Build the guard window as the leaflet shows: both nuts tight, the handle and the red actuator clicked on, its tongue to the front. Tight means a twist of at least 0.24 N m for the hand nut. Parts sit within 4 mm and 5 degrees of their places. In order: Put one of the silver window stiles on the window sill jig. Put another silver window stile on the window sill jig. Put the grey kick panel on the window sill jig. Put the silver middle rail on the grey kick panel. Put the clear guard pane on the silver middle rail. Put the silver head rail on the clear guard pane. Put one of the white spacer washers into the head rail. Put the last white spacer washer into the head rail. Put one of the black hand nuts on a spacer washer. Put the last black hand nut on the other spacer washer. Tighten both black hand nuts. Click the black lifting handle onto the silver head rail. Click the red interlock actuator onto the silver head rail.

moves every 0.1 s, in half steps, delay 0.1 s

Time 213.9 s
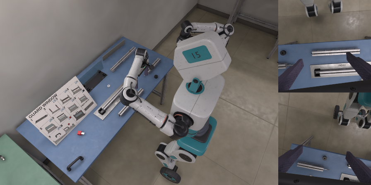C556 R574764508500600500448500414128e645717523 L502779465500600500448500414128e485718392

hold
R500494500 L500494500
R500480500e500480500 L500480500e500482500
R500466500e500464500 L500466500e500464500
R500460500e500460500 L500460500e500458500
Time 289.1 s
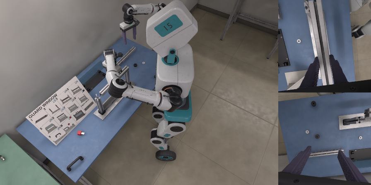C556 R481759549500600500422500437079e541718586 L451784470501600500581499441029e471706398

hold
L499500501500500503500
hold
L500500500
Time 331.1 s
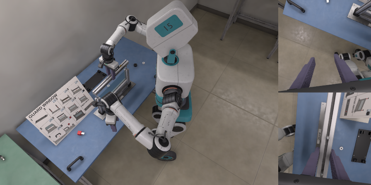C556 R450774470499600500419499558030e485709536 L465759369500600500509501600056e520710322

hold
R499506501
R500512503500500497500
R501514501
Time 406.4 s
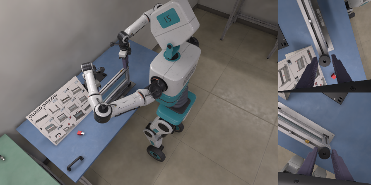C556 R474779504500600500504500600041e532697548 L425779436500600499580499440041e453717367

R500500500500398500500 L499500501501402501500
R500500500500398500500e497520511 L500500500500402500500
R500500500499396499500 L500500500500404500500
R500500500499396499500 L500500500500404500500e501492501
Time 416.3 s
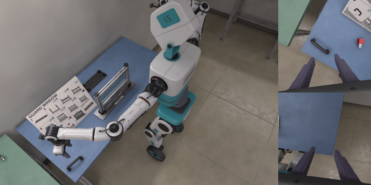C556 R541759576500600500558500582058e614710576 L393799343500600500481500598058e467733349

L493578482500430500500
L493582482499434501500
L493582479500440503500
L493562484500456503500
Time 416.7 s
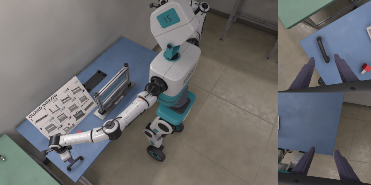C556 R541759576500600500558500582058e614710576 L391817339500600500435501576058e463734353

L496528493499480501500
L499504499
hold
hold
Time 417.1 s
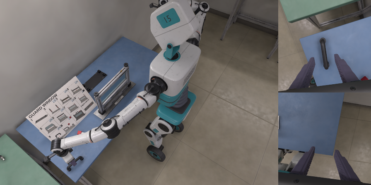C556 R541759576500600500558500582058e614710576 L391821338500600499429501570058e462735354

L501526501503502500488
L501552501
L500558500
L500550500
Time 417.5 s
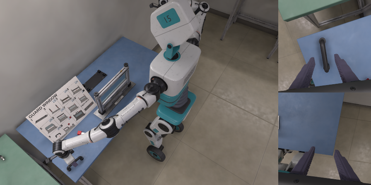C556 R541759576500600500558500582058e614710576 L391831338500600500429500571046e459738357

L500528500
L500508500
hold
hold
hold
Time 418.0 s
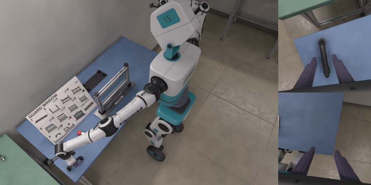C556 R541759576500600500558500582058e614710576 L391833338500600500429500571046e458739359

hold
L500500500500500500460
L500500500500500500460
L500500500500500500460
L500500500500500500460
L500500500500500500477
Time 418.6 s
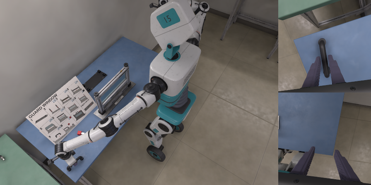C556 R541759576500600500558500582058e614710576 L391833338500600500429500571015e458739358

hold
L507484504500504500500
L517454514500514500500
L534442529500528500500
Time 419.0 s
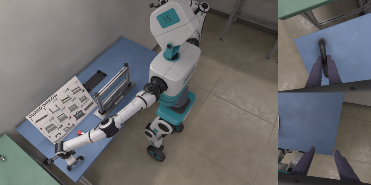C556 R541759576500600500558500582058e613710576 L392829339500600500433500574014e462736354

L553448543501544499500
L563456550501556499500
L567462554501564499500
L572464556501570499500
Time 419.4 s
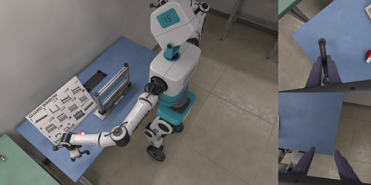C556 R541759576500600500558500582058e613710576 L407817351499600500474500597014e479735341

L570466554500574497500e555510474
L566468553500574497500
L562470551501574496500
L563472547501574496500
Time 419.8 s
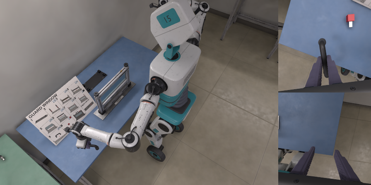C556 R541759576500600500558500582058e613710576 L421810362499600499531501595014e491736336

L562472549500574497500
L562472549500574497500e528504492
L562472549501576496500e528508492
L560472547503576497500e521502496
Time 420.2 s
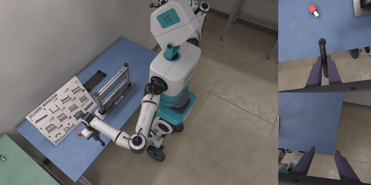C556 R541759576500600500558500582058e613710576 L434803373499600499577501563014e498737333

L559472549500574497500e520500494
L559470551500574497500e511500497
L556468557501574496500e500502500
L552468564501572496500e486502503
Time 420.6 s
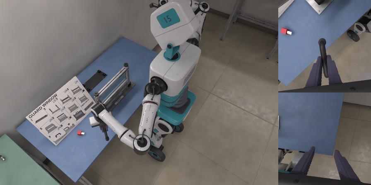C556 R541759576500600500558500582058e613710576 L446797383499600499598501518014e501737333

L542466574500572497500e459498510
L532464584500574497500
L522462596500574497500
L511458608501568499500
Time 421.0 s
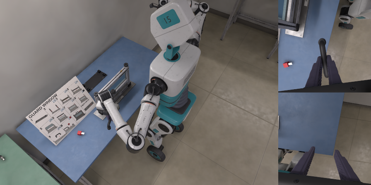C556 R541759576500600500558500582058e613711576 L453788404500600499590500456014e488736337

L502460613501546499500
L495460617501524499500e379470583
L492458617501510499500e390466597
L493458616e406464604
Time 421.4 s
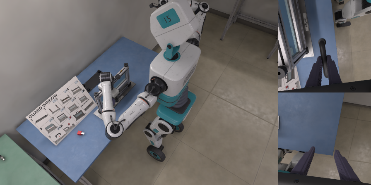C556 R541759576500600500558500582058e613710576 L452779427500600499581499441014e461729355

L493460616e421464608
L493460619
L493460619
L494462613
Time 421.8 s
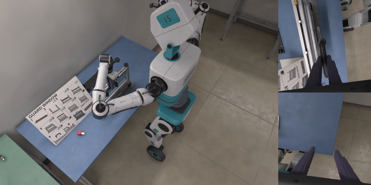C556 R541759576500600500558500582058e613710576 L451769457501600499581499442014e445722381

L494480596
L495498575
L495504541
hold
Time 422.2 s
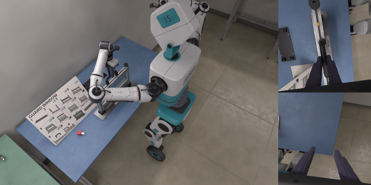C556 R541759576500600500558500582058e613710576 L450768470500600499581499442014e442719398

L499502499
L500502500500500500500
L500500500
L500500500
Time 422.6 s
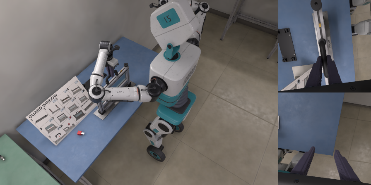C556 R541759576500600500558500582058e613710576 L450768470500600500581500442014e442719398

L499508499
L499514499
L500514500
L500512500
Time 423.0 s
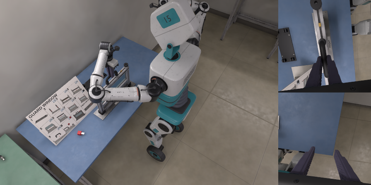C556 R541759576500600500558500582058e614710576 L450771470500600500581500442014e441720397

L500512500
L500510500
L500506500
hold
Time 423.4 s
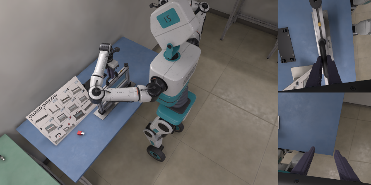C556 R541759576500600500558500582058e614710576 L450773470500600500581500442014e441721397

hold
L500508500
L500516500e500502500
L500518500
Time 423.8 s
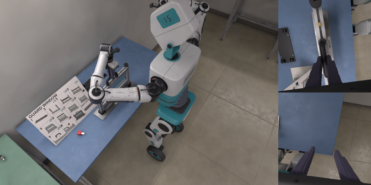C556 R541759576500600500558500582058e614710576 L450774470500600500581500442014e441721397

L500524500
L500524500499500499500
hold
L500510500
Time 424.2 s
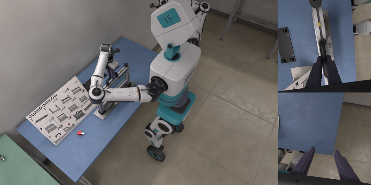C556 R541759576500600500558500582058e614710576 L450774470500600500581500442014e441721397

L501500499
L501496499
L501494499
L500492500
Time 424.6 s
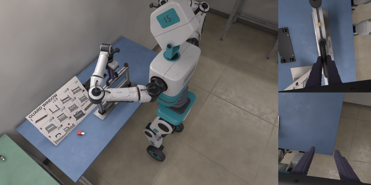C556 R541759576500600500558500582058e614710576 L450774470500600500581500442014e441721397

hold
hold
hold
L500500500500500500500
hold
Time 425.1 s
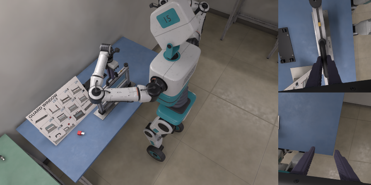C556 R541759576500600500558500582058e613710576 L450774470500600500581500442014e441721397

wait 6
L500500500500500500538
hold
hold
hold
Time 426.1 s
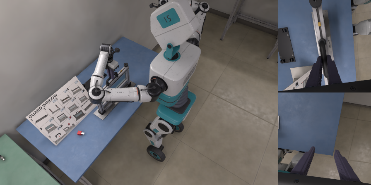C556 R541759576500600500558500582058e614710576 L450774470500600499581500442023e441721397

hold
hold
L499492499
L493460490500498500500
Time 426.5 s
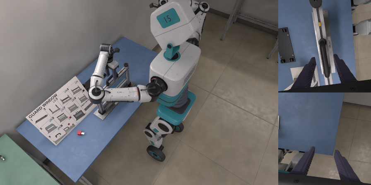C556 R541759576500600500558500582058e614710576 L449772470500600499581499442052e441721397

L482432476500492500500e510464482
L458440446500480500500e517464452
L436462418500470500500e520488429
L426482405500462500500e522506425
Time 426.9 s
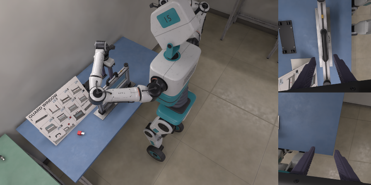C556 R541759576500600500558500582058e614710576 L438761456500600500590500457052e445716387

L423496405499456501500
L423500405499454501500
L424500403499452501500
L424500403499448501500
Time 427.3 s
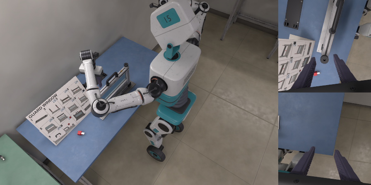C556 R541759576500600500558500582058e614710576 L421760434500600500600500493052e450720372

L423500405499446501500
L423502405499444501500
L423506405499444501500
L427524409499444501500
